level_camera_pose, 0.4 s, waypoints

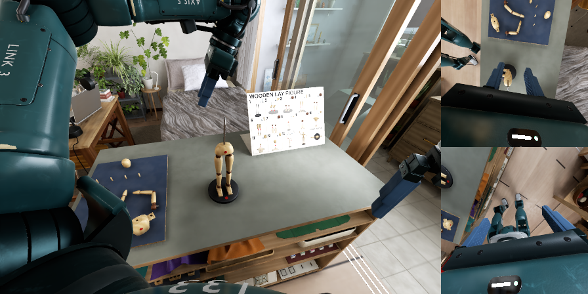R 268 207 99, 0 100 0, 85 0 -52, 110. L -46 175 428, -41 91 -4, -11 0 99, 43. Base. Head 31 38. Camera 570, 0 62 78, 100 0 0
R567552275500600500585500448110 L489544357459591496489500599043 B500500500 E500500

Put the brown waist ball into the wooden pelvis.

L455561354459591509521499598047
